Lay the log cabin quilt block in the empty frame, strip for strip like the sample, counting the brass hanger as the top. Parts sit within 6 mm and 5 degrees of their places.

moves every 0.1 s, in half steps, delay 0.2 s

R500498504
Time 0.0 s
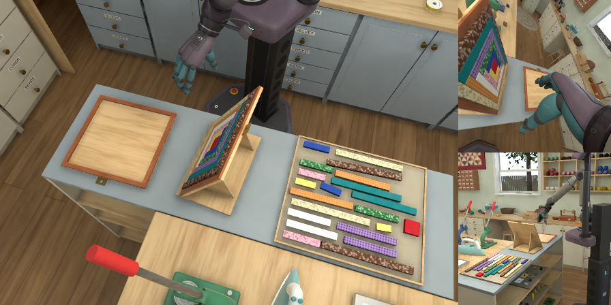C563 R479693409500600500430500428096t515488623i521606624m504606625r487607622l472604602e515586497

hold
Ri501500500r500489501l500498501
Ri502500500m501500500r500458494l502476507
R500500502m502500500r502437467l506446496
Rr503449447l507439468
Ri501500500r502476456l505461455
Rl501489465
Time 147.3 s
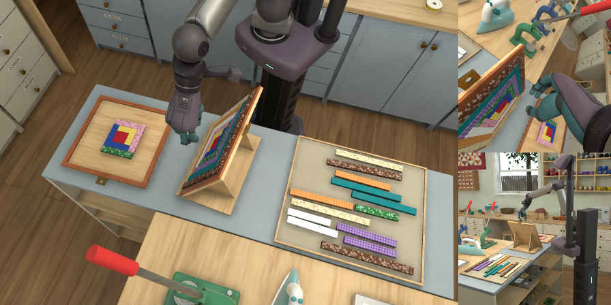C563 R481686362505598519474520406025t516527625i524567626m506567625r490540566l479540559e525605451

R654432472492500501500
R660470471
R660512469492498501500
R656550468492498501500
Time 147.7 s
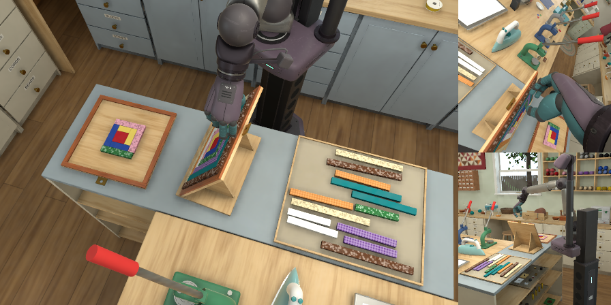C563 R505672357504599515473515405025t516527625i524567626m506567625r490540566l479540559e533602459

R648576468492500501500
R642592467492500501500e540512460
R638602466494500501500
R636606466492500501500
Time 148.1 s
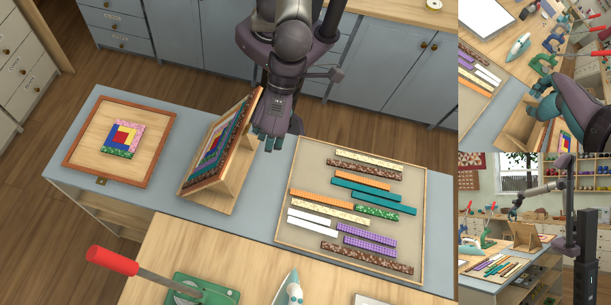C563 R530680351503599511473512404025t516527625i524567626m506567625r490540566l479540559e537602459

R636608468492500501500
R634606468492500501500
R634606468
R634604466494500501500
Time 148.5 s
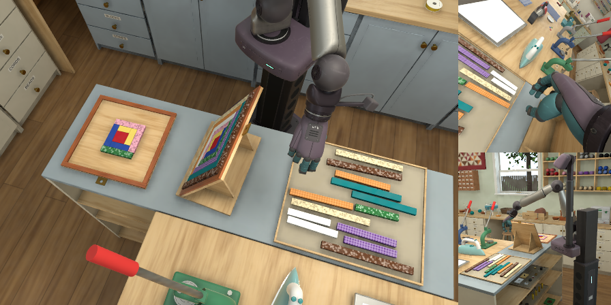C563 R553698345502600507473508404025t516527625i524567626m506567625r490540566l479540559e546605450

R636604466494500501500
R636604466492500501500
R639602464
R637600464494498501500
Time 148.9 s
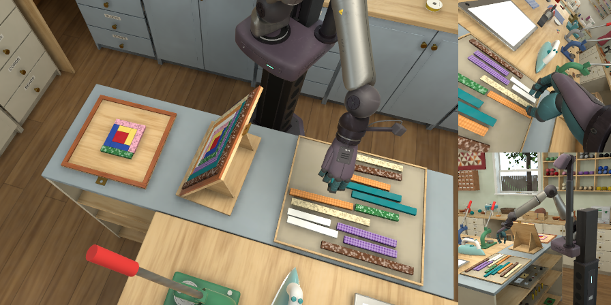C563 R575715339501600505473505404025t516527625i524567626m506567625r490540566l479540559e560614438

R634596466494498501500
R624588469
R609578473496500500500
R589562477
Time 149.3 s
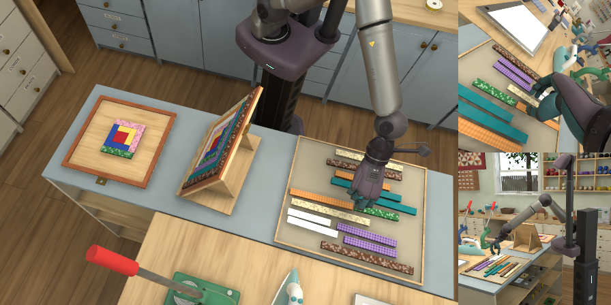C563 R597732332500600502474502403025t516527625i524567626m506567625r490540566l479540559e577628430

R568548483
R545530489498500500500
R525516495
hold
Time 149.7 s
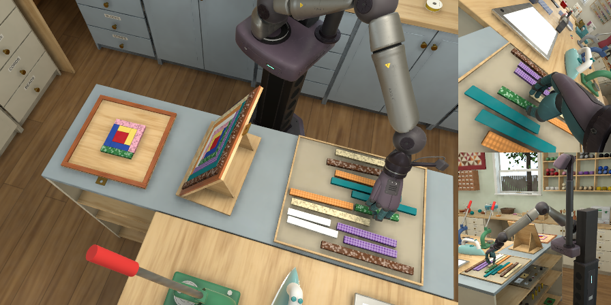C563 R612742328500600501474501404025t516527625i524567626m506567625r490540566l479540559e587641425

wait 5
R498498504
hold
hold
R498498502
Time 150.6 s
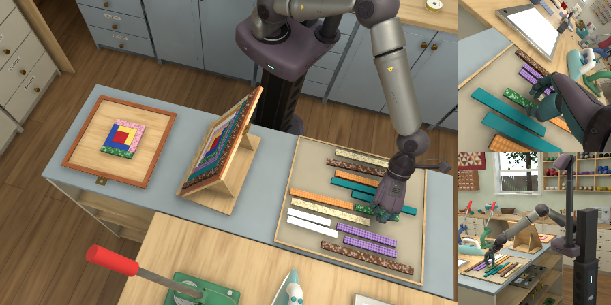C563 R614744327500600500474500403025t516527625i524567626m506567625r490540566l479540559e589644424

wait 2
R498512502
R498526502
R498534502
R500530500
R498520498
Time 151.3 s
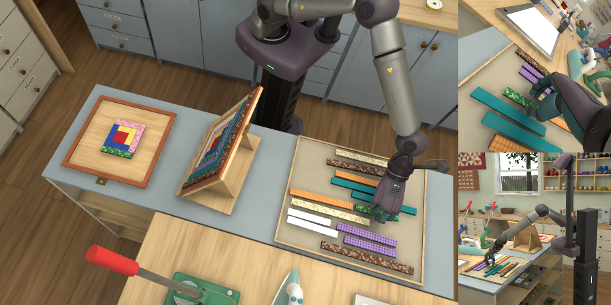C563 R614745328500600500474500404025t516527625i524567626m506567625r490540566l479540559e589645424

R496510496
R496502496
hold
R500502504
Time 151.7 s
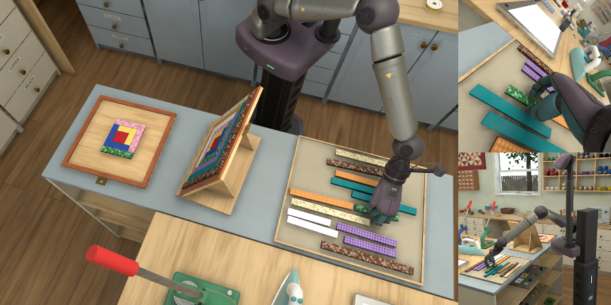C563 R613749327500600500474500403025t516527625i524567626m506567625r490540566l479540559e590648423

R501506506
R501506508
hold
hold
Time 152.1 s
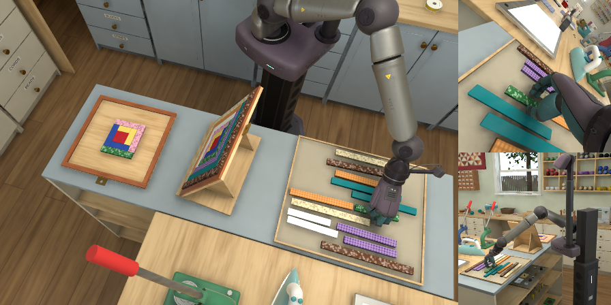C563 R613750327500600500474500403025t516527625i524567626m506567625r490540566l479540559e590648423

hold
Rt499505500i500494500m500495500
hold
Rt500505500i500494500m500495500
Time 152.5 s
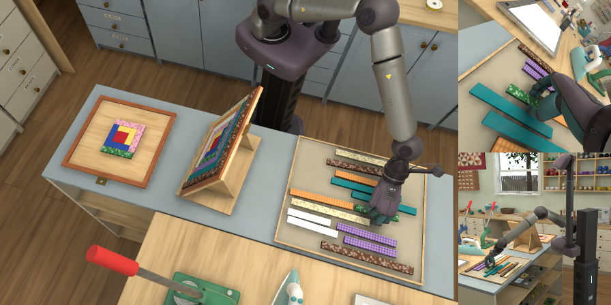C563 R614751327500600500474500403025t516527625i524567626m506567625r490540566l479540559e591649423

Rt500501500i500498500m501500500
Rt501506498i499496499m500498499r500500499
Rt501511497i499495498m500496498r500500497l500500498
Rt501513496i499493498m499495498
Rr500500497l501500497
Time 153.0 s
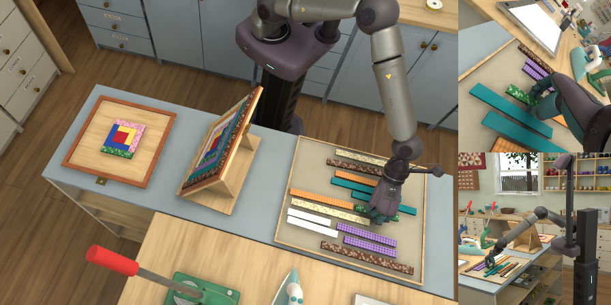C563 R614751327500600500474500403019t515529625i524563626m507564625r490540566l479540559e591649423

Rt501513497i499493498r500500497
Rt501512497m500495498r500500497l501500498
Rr500500497l500500498
hold
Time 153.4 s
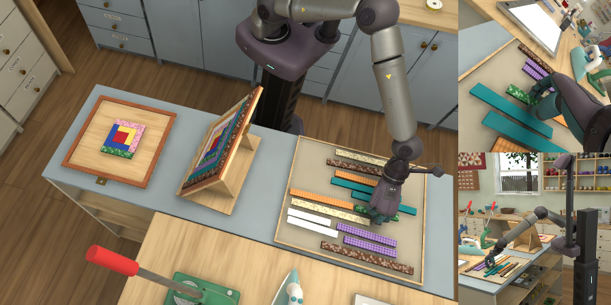C563 R614751327500600500474500403017t515531624i524562626m506563625r490540562l479540556e591649423

Rr500500497l500500498
R498494502
R498488502r500501498l500501498
R498474502
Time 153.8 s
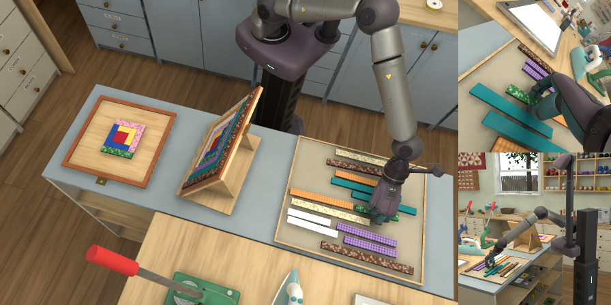C563 R614751327500600500474500403017t515531625i524562626m506563625r491540559l479540554e591649423

R500456502
R500442502r499501499l500501499
R500436502
R498446502
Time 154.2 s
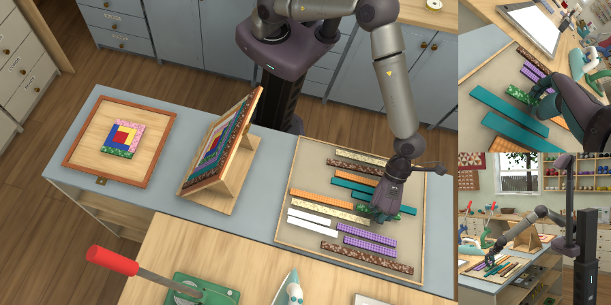C563 R614746327500600500474500404017t515531625i524562626m506563625r491540557l479541552e590647424

R498466502r500502499
hold
R500494502
hold
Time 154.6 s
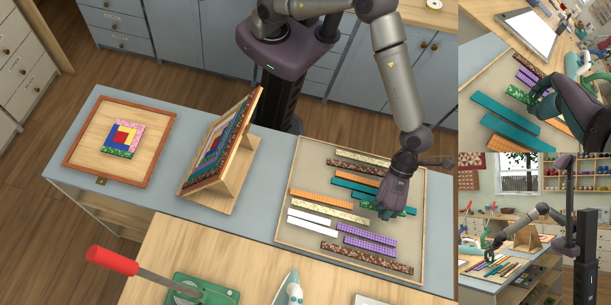C563 R613738327500600500474500403017t515531625i524562626m506563625r490542556l478542551e588642425

hold
R483484508500502500500
R462466514500506500500
R433440523500512498500
R412420529502516498500
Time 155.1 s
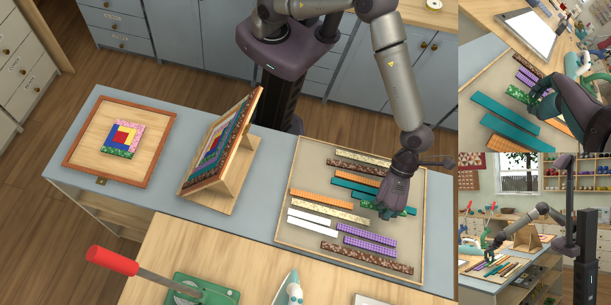C563 R613738327500600500474500404017t515531625i524562626m506563625r490543556l478542551e587641426

R392404535504522498500
R379396537506526499500
R371390541506530499500
R367388542506534499500
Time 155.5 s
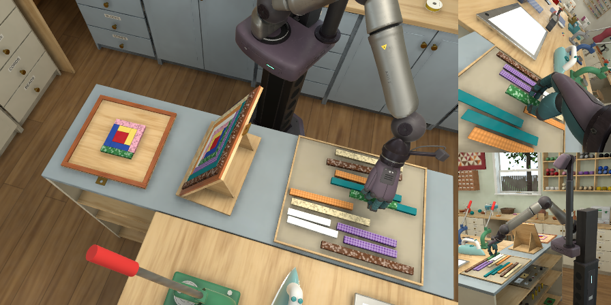C563 R601727331501600501466501406017t515531625i524562626m506563625r490543556l478542551e581630431

R367386544506536497500
R367386544506538497500
R365388544506540497500
R365390544509542495500
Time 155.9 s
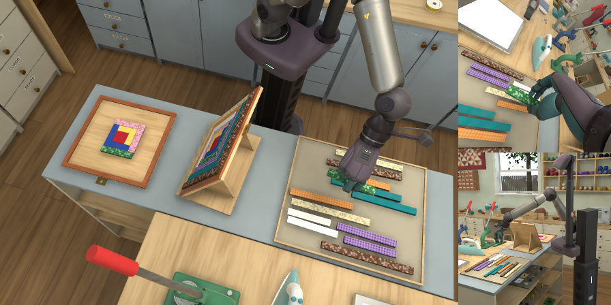C563 R580709338503600504450504414017t515531625i524562626m506563625r490543556l478542551e570617439

R362392546507542495500
R360396545507544495500
R356400547507544495500t503512497
R354406549507544495500
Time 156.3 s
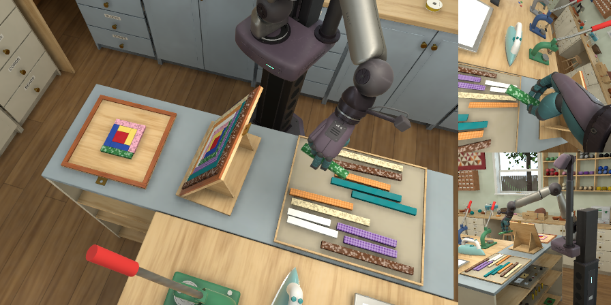C563 R558691345507600506431509428017t515531625i524562626m506563625r490543556l478542551e559609448

R350414550507542495500
R346428552505542492500
R339448555505542492500
R335468555503540494500
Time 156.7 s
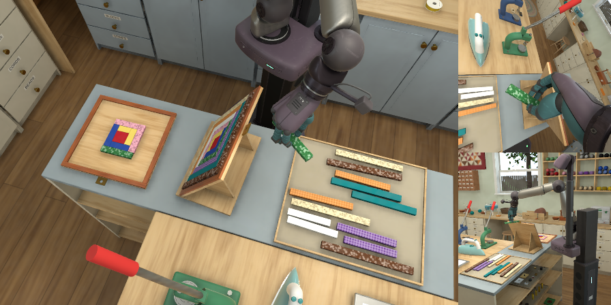C563 R534675352512599507416514447017t516530625i524562626m506563625r490543556l478542551e551605454

R335496557503540494500
R335520557503538494500
R339546557503536494500t501512497m500496499e481508468
R343564556503536494500
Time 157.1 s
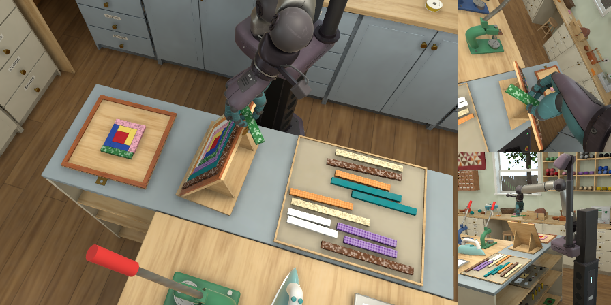C563 R508669361517598505407518468017t516530625i524562626m506563625r490543556l478542551e545604455

R350578552501534494500
R354588551501532494500
R358594551498530496500
R360598551498528496500
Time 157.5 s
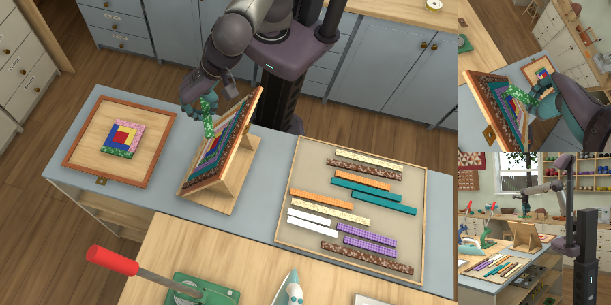C563 R482678369522597503403522488017t515531625i524562626m506563625r490543556l478542551e542605449

R362600552498526496500
R362602550498526496500
R362604548500524498500
R364604548500522498500
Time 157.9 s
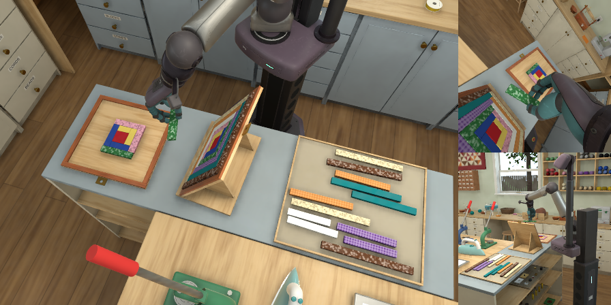C563 R459694376526597499403526504017t515531625i524562626m506563625r490543556l478542551e534610437

R364604550498518498500
R364604550498516498500
R364604550498516500500
R366604548498514500500
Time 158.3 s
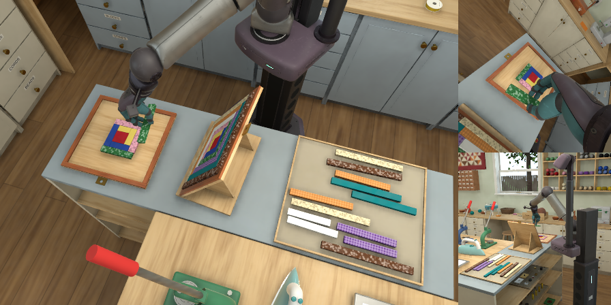C563 R436711384528596496405528516017t515531625i524562626m506563625r490543556l478542551e519620426

R368602546498512500500
R373596545498510500500
R385586542498508500500
R402572536498506500500
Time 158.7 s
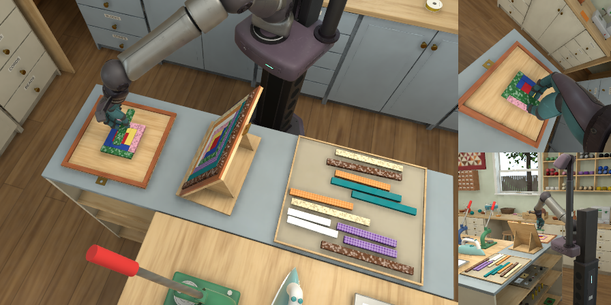C563 R414729391528596493407529524017t515531625i524562626m506563625r490543556l478542551e500633421

R423556528
R444540518
R467524511500502502500
R485510506
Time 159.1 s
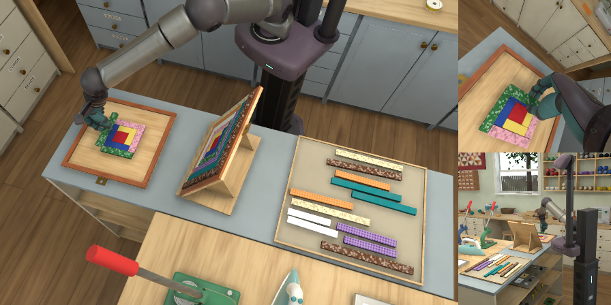C563 R396742397529595492409530527017t515531625i524562626m506563625r490543556l478542551e484646422

hold
hold
hold
Rt500512496
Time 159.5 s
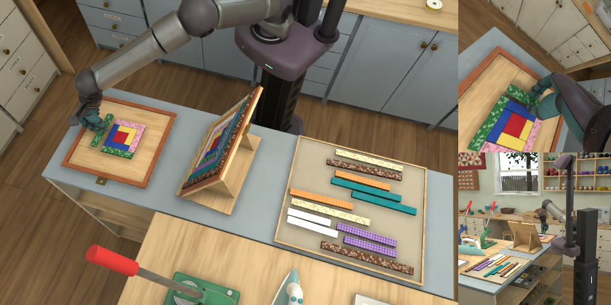C563 R392745398528596492409529528017t515531625i524562626m506563625r490543556l478542551e481650423

hold
hold
R504498500
hold
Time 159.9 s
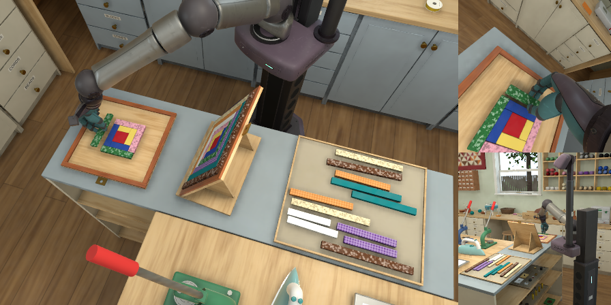C563 R392745398528596492409529528017t514531624i524562626m506563625r490543556l478542551e481650422

hold
hold
hold
R502510502
R502522502500502498500
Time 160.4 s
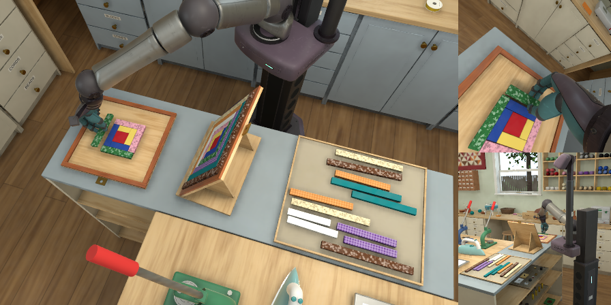C563 R392745398528596492409529528017t514531624i524562626m506563625r490543556l478542551e481650422

R502528502t502512497
R502524502
R504514500
R506506501
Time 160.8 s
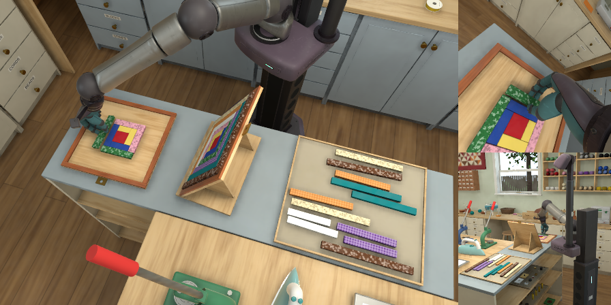C563 R393748398529595491409530529017t514531624i524562626m506563625r490543556l478542551e480651422

R508502499
Rt502509498i499495499m500496499
R506498501t501503499i500498499m500499499
Rt500499500i500501500m500501500
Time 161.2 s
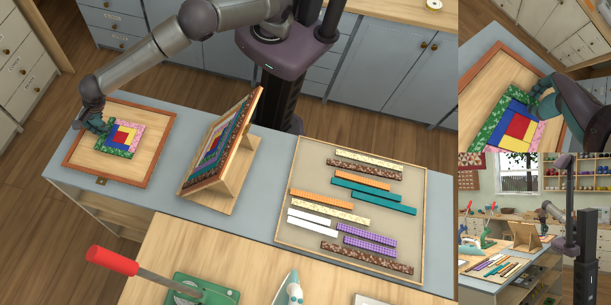C563 R393750398529595491409530529017t515531624i524562626m506563625r490543556l478542551e480652422

Rt500497500i500503500m500503500
Rt500496500i500505500m500505500
hold
Rt500498500m500502500r500498502l500499502
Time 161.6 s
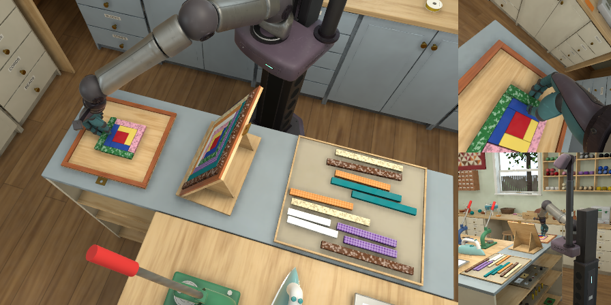C563 R394750398529595491409530529021t515528625i524564626m506565625r490543556l478542551e481652421

Rr500498506l500499503
Rm500499500r500500505l501497504
Rt500501500r500499503l501499505
Rr500500502
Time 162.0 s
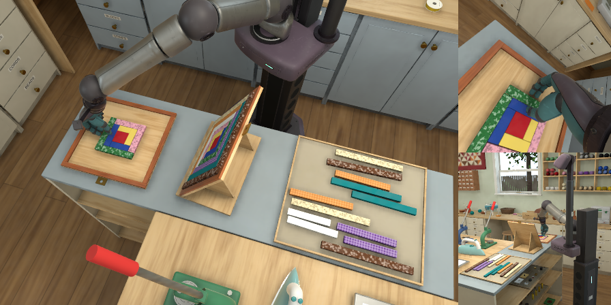C563 R394750398529595491409530529027t515526625i524568626m506568625r490541560l478540554e481652421

Rr500500503l500500503
Rr500501503
Rr500500502l500500502
Rr500500502
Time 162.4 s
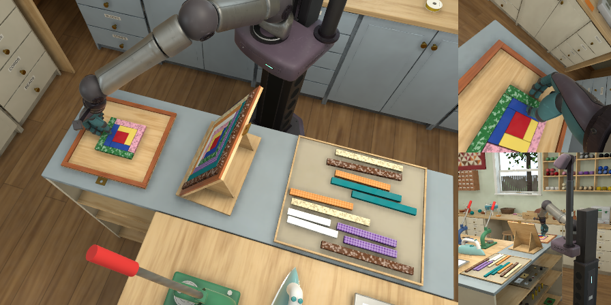C563 R394750398529595491409530529026t515526625i524568626m506567625r490541563l479539558e481652421

R500492502r500499501
R500482502r500499501
R510468497500498502500t500498500i500502500m500502500
R527460489500496502500
R555450476500494502500
